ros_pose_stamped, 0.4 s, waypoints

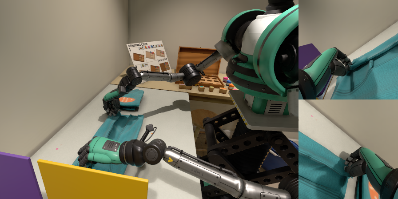R 596 21 26, -1 0 -100, 100 4 -1, 3, tips 15 38 124, 21 56 126, 4 56 125, -13 57 122, -27 59 109. L 538 303 43, 57 3 -82, -82 -3 -57, 0, tips 10 -46 121, 21 -54 125, 3 -59 126, -13 -50 122, -27 -52 109. Base. Camera 307 592 438, 17 -87 -47, -98 -22 5
right_pose: {position: {x: 0.5957, y: 0.0213, z: 0.0263}, orientation: {x: -0.693, y: -0.721, z: 0.001, w: 0.003}}
right_gripper: {position: 0.0034}
right_thumb: {thumb_x: 0.0151, thumb_y: 0.0375, thumb_z: 0.1240}
right_index: {index_x: 0.0208, index_y: 0.0558, index_z: 0.1256}
right_middle: {middle_x: 0.0039, middle_y: 0.0561, middle_z: 0.1251}
right_ring: {ring_x: -0.0127, ring_y: 0.0566, ring_z: 0.1220}
right_little: {little_x: -0.0272, little_y: 0.0585, little_z: 0.1092}
left_pose: {position: {x: 0.5377, y: 0.3028, z: 0.0429}, orientation: {x: -0.689, y: 0.660, z: -0.207, w: 0.217}}
left_gripper: {position: 0.0000}
left_thumb: {thumb_x: 0.0101, thumb_y: -0.0457, thumb_z: 0.1215}
left_index: {index_x: 0.0210, index_y: -0.0538, index_z: 0.1252}
left_middle: {middle_x: 0.0032, middle_y: -0.0586, middle_z: 0.1263}
left_ring: {ring_x: -0.0128, ring_y: -0.0505, ring_z: 0.1220}
left_little: {little_x: -0.0275, little_y: -0.0522, little_z: 0.1092}
base: {forward: 0.0000, left: 0.0000, turn_left: 0.000}

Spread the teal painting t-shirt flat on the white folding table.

right_pose: {position: {x: 0.5962, y: 0.0216, z: 0.0410}, orientation: {x: -0.693, y: -0.721, z: 0.001, w: 0.000}}
right_gripper: {position: 0.0032}
right_thumb: {thumb_x: 0.0153, thumb_y: 0.0373, thumb_z: 0.1241}
right_middle: {middle_x: 0.0039, middle_y: 0.0560, middle_z: 0.1254}
right_little: {little_x: -0.0273, little_y: 0.0585, little_z: 0.1092}
left_pose: {position: {x: 0.5356, y: 0.3027, z: 0.0456}, orientation: {x: -0.693, y: 0.663, z: -0.198, w: 0.204}}
left_gripper: {position: 0.0260}
left_thumb: {thumb_x: 0.0157, thumb_y: -0.0253, thumb_z: 0.1245}
left_index: {index_x: 0.0209, index_y: -0.0663, index_z: 0.1250}
left_middle: {middle_x: 0.0040, middle_y: -0.0657, middle_z: 0.1251}
left_ring: {ring_x: -0.0129, ring_y: -0.0658, ring_z: 0.1220}
left_little: {little_x: -0.0280, little_y: -0.0665, little_z: 0.1094}
